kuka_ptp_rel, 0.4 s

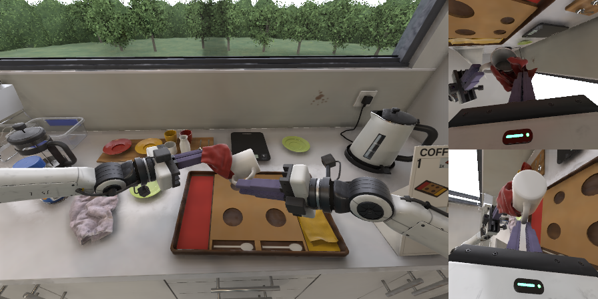R joints 27 59 -41 128 71 -33 72, 454 -71 158, 47 78 -41, -8 -42 -90, 14. L joints 92 46 -120 103 -104 -20 8, 559 15 189, 48 -86 -15, 87 49 0, 2. Torso joints 398. Base. Head -3 39. Camera 156 -4 529, 78 -4 -63, -5 -100 0

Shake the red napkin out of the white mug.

R: PTP_REL {A1 3.50, A2 1.21, A3 -1.43, A4 1.34, A5 -1.79, A6 -5.99, A7 -4.07}
R: GRIP(0.2)
L: PTP_REL {A1 -0.32, A2 1.79, A3 1.38, A4 4.51, A5 8.43, A6 5.83, A7 -9.50}
L: GRIP(0.0)
SET_torso({t1 -3.2})
